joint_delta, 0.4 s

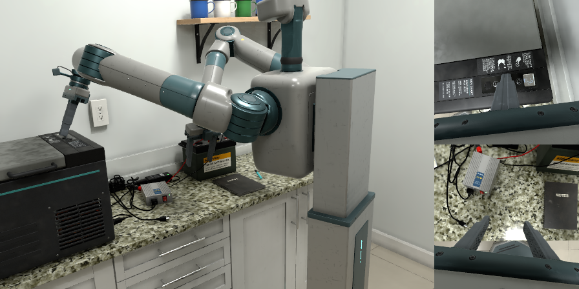R joints 116 8 -120 131 -99 70 -34, 462 -40 197, 31 -14 -94, -42 -91 0, 80. L joints 113 23 -116 64 -88 95 -72, 772 323 356, 10 43 -90, 96 -28 -3, 0. Torso joints 707. Base. Camera -494 1107 694, 58 -77 -28, -80 -59 -4

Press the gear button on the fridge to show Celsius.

R501500501502501501501500 L524508511508504508500500 B500500500
